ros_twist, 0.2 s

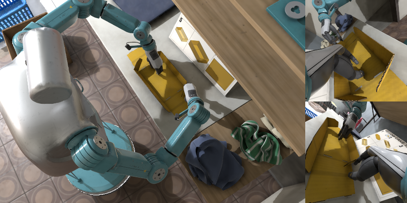R 544 -155 841, 12 22 -97, 44 86 25, 18, tips 15 24 125, 15 70 126, 6 44 74. L 499 46 816, 0 0 -100, -4 100 0, 16, tips 16 -23 124, 16 -66 125, 6 -43 74. Base. Camera 173 -546 2155, 16 32 -93, 83 -55 -5

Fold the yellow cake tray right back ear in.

right_twist: {linear: {x: -0.041, y: 0.104, z: 0.018}, angular: {x: 0.00, y: 0.00, z: 0.00}}
right_gripper: {position: 0.018}
right_thumb: {thumb_x: 0.000, thumb_y: 0.000, thumb_z: 0.000}
right_index: {index_x: 0.000, index_y: -0.005, index_z: -0.005}
right_middle: {middle_x: 0.000, middle_y: 0.000, middle_z: 0.000}
left_twist: {linear: {x: 0.000, y: 0.000, z: 0.000}, angular: {x: 0.00, y: 0.00, z: 0.00}}
left_gripper: {position: 0.021}
left_thumb: {thumb_x: -0.004, thumb_y: 0.005, thumb_z: -0.002}
left_index: {index_x: 0.000, index_y: -0.006, index_z: 0.001}
left_middle: {middle_x: 0.000, middle_y: 0.000, middle_z: 0.000}
cmd_vel: {linear: {x: 0.000, y: 0.000}, angular: {z: 0.00}}
